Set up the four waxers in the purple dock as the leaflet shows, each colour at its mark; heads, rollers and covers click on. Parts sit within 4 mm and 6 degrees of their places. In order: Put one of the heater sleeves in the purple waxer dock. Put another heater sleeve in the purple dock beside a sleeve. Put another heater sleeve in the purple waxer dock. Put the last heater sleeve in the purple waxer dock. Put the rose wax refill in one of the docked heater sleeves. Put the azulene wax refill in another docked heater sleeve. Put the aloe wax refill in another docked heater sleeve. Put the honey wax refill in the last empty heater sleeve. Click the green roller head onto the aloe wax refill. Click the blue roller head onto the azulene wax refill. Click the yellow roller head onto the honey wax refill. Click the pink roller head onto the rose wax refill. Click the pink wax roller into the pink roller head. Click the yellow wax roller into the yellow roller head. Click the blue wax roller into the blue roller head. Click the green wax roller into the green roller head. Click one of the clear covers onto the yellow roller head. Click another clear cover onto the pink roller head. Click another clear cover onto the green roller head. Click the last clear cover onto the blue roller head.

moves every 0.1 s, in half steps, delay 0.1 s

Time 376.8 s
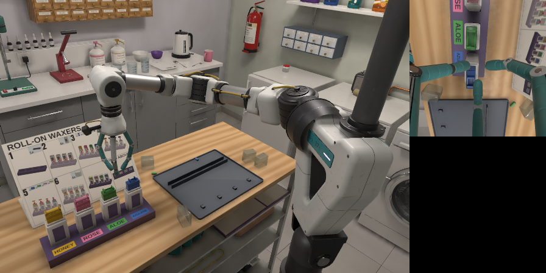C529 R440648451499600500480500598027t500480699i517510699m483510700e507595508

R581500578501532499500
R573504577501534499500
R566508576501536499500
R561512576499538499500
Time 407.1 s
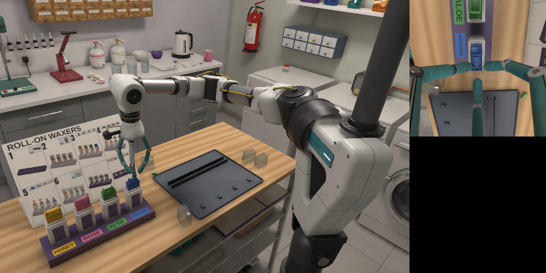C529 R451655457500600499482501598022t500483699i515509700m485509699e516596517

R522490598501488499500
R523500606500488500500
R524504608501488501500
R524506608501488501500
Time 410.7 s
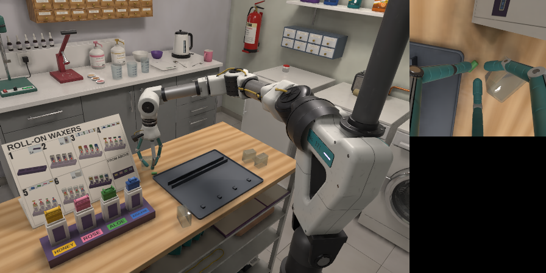C529 R453690515500600500460500592022t500483699i515509700m485509699e539595530

R503510497
R501510499
R501510499
R501510499
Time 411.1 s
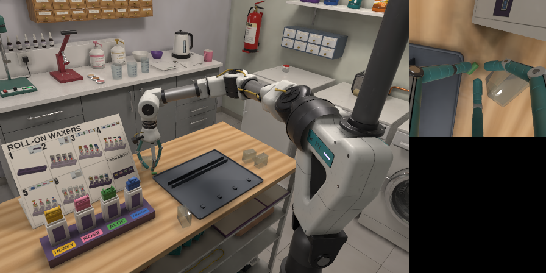C529 R454692515500600500460500592022t500483699i515509700m485509699e539596530

R503512497
R503512497
R503510497
R503506497
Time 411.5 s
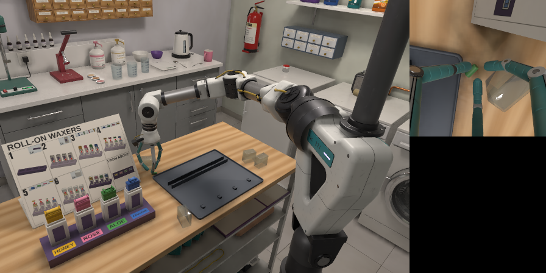C529 R453695515500600500460500592022t500483699i515509700m485509699e538597529

R503504497
hold
R503502500
R503502500
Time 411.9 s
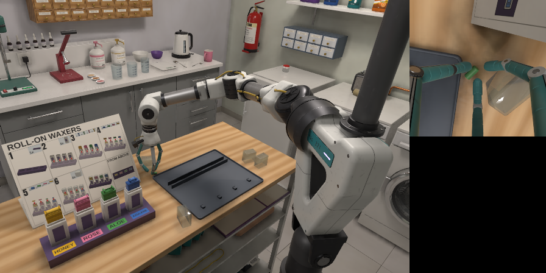C529 R453696515500600500460500592022t500483699i515509700m485509699e538597529

R504502498
R503502497
R503502497
R501502499
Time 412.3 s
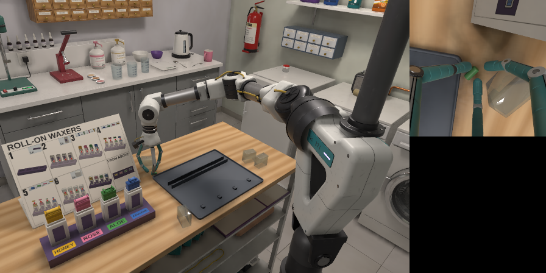C529 R454697515500600500460500592022t500483699i515509700m485509699e538598529

R503502500
R503502500
R503502497
R503502497t500499501
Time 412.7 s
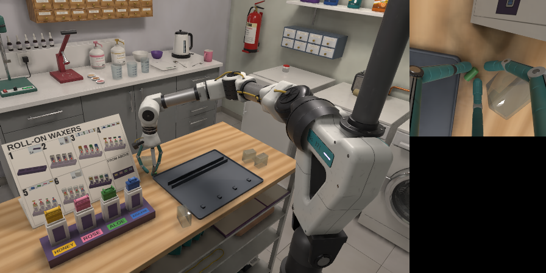C529 R454698515500600500460500592022t500483699i515509700m485509699e538598529

R503502497
R503502497
R503496497
Rt500498500
hold
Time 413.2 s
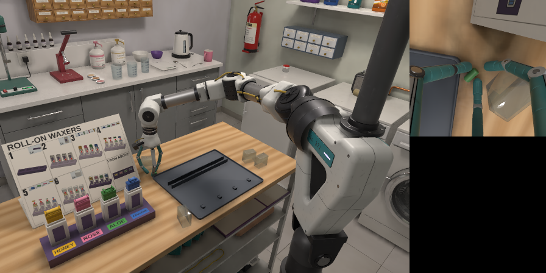C529 R454699515500600500460500592022t500483699i515509699m485509699e538598529

Rt500497500
Ri501500500
hold
Rt500498501
Rt500501501i498499500m502499501
Rt500502499i495498498m504498499
Rt500507498i491495497m508495497
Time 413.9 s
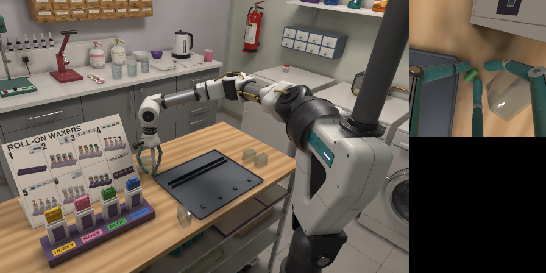C529 R454699515500600500460500592023t500482700i516509700m485508699e538598529

R504496498t500509497i490494496m510495496
Ri492495498m508496498
Ri495497499m506495498
Ri498499500m504495498
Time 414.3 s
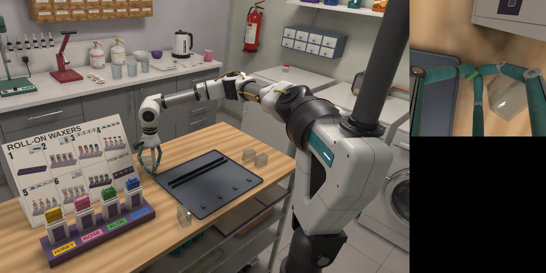C529 R454698515500600500460500592007t500488698i506504696m491506698e538598529

Rt500502500i499500500m503496499
hold
Rm503496499
Rt500504499i498499500m504496499
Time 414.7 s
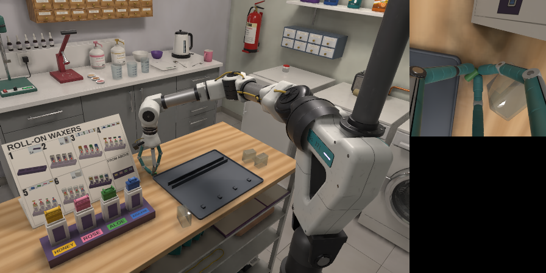C529 R454698515500600500460500592008t500487698i506504697m491506698e538598529

hold
hold
hold
R503494497m504495498
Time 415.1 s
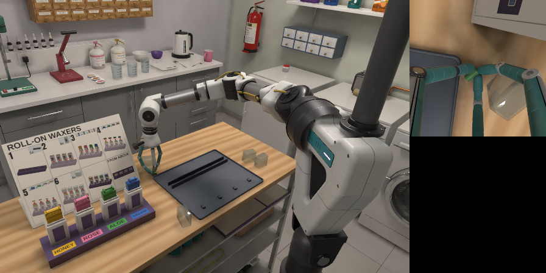C529 R454698515500600500460500592007t500488698i506504698m491506699e538598529

R503492497
R501490499
R501490499
R503490500
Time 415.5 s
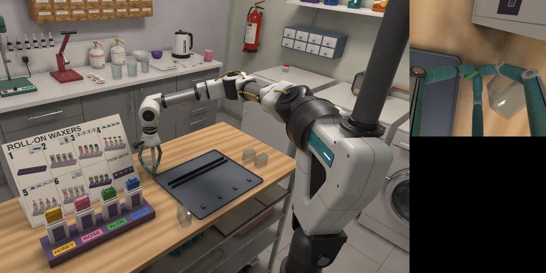C529 R454698515500600500460500592007t500488698i506504698m491505699e538598529

R504488498
R504486498
R503486497
R503486497
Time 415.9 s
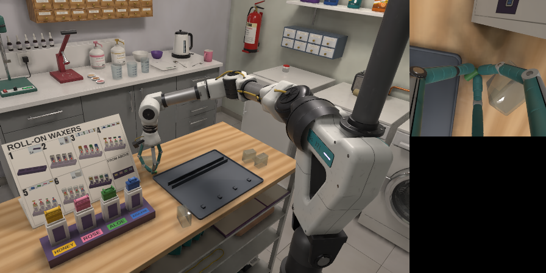C529 R454696515500600500460500592007t500488698i506504698m491505699e539597529

R503486497
hold
hold
hold
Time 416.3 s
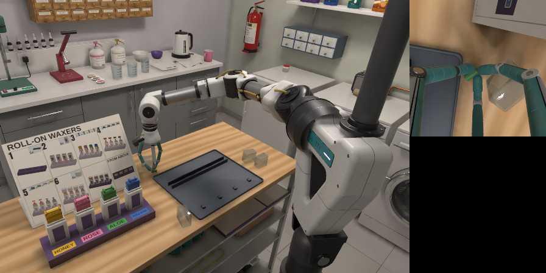C529 R454694515500600500460500592007t500488698i506504698m491505699e539596530

R503482497
R506466497
R507444495
R510430492500498500500
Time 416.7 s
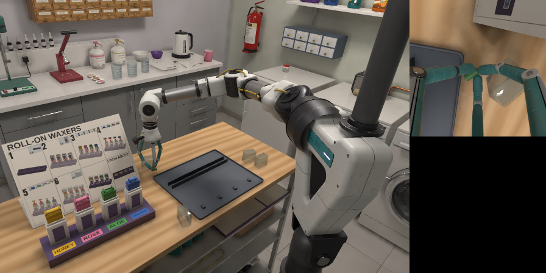C529 R454691515500600500460500592007t500488698i506504698m491505699e539596530

R508422485499496501500
R509424478499494499500
R507428468499490499500
R503432457499484499500
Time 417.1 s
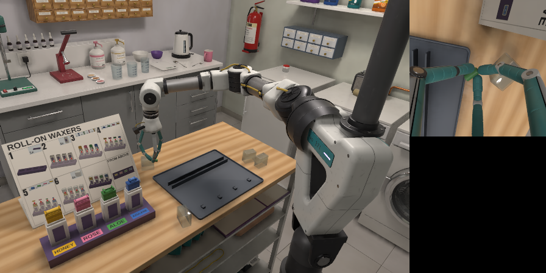C529 R455678512500600500458500591007t500488698i506504698m491505699e542591532

R503436449500482500500
R501436445500480500500m505494498
R500438441500480500500
R497442441500478500500
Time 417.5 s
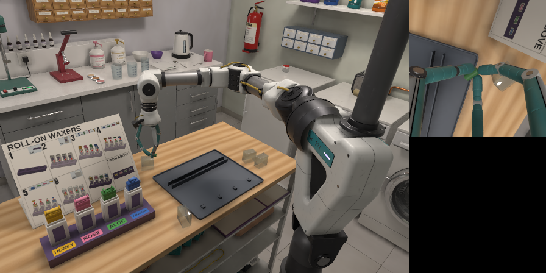C529 R455667503500600499447500585007t500488699i505503698m491505699e541590531

R495446439500478500500
R494452441500480500500
R490460434499482499500
R484468431499482499500
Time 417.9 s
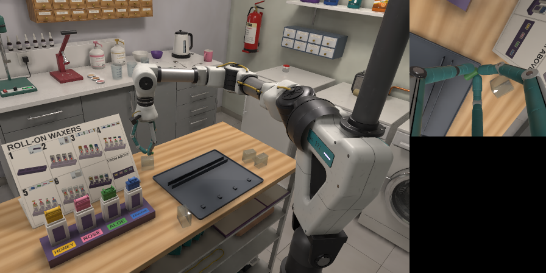C529 R454658493500600499437500577007t500487699i505503698m491505699e537591530

R479474427500482500500
R478480426500484500500
R478480423500484500500
R478482423500484500500
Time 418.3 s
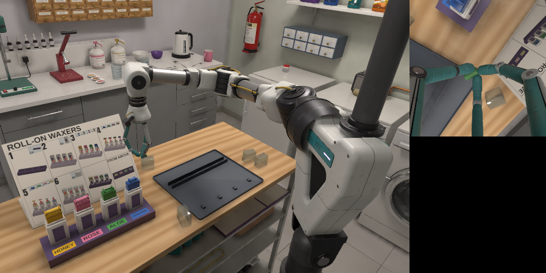C529 R450653480500600499429501570007t500487699i505503698m491505699e528593525

R476482422500484500500
R479484422500484500500
R478484423501484501500
R476486425501484501500
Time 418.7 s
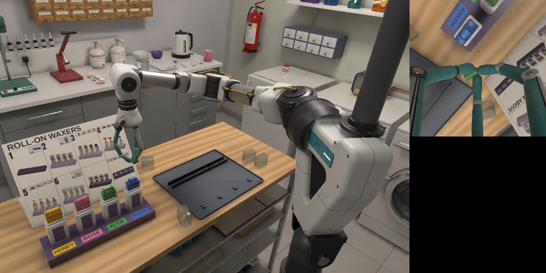C529 R446651466501600499422501562007t500487699i505503698m491505699e518596518

R473490425500486500500
R469496427500486500500
R465504428499488501500
R462506431499490501500
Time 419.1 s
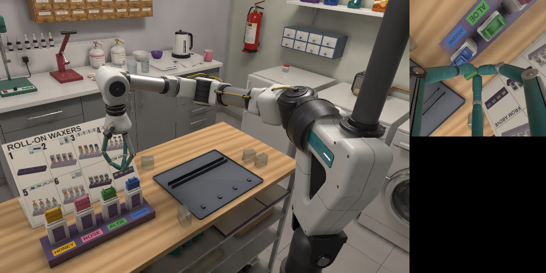C529 R440650453501600499416501555007t500487699i505503698m491504699e508598509

R466512437500492503500
R469514445501494501500
R477516457501496501500
R483514468
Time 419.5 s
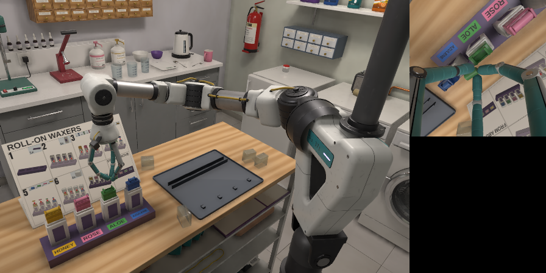C529 R433653442500600500414501551007t500487699i505503698m491504699e500599500

R488510478499498501500
R492506488
R497504492
hold
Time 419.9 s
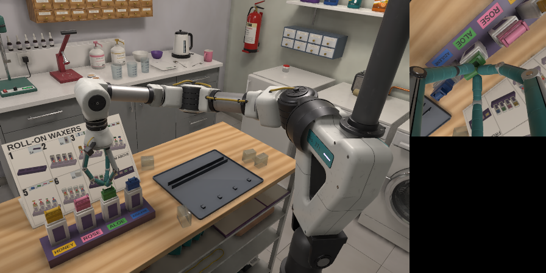C529 R431655439500600499413501550007t500487699i505503698m491504699e497600496

R501498496
Ri498498498m505495497
hold
Ri498498499m506495497
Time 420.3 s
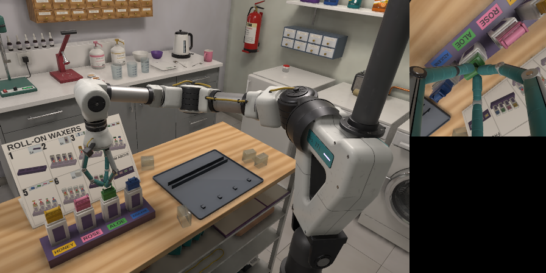C529 R430655439500600499413501550006t500487699i505503697m491504698e497600496

Rt500504499m505495498
Ri499500500m504496498
R503500497504498496500
R501504496507498493500
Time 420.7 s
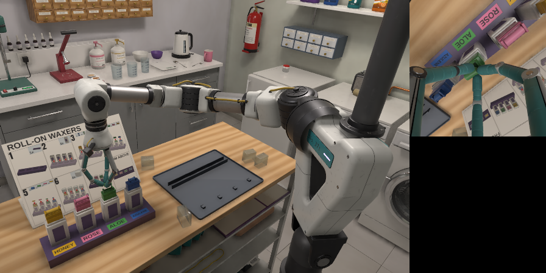C529 R430655439500600499413501550007t500487699i505503697m491504698e497600496

R498506493509498490500e479486473
R498508493511498488500e479480473
R500504494509498490500e480478474
R501502496507498493500e485484481
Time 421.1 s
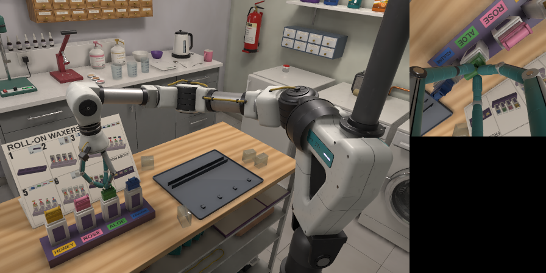C529 R430657438507600505413504549007t500488699i505503697m491505698e494598491

R501500496506498497500
R501500499504500498500
hold
hold
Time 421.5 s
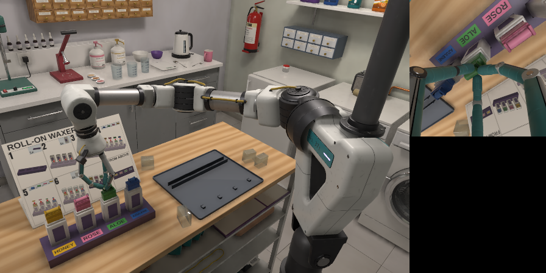C529 R430657438510599508413505548007t500488699i505503697m491505698e492596489

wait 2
R503498497
hold
R503500497
hold
R503500497
R504500498
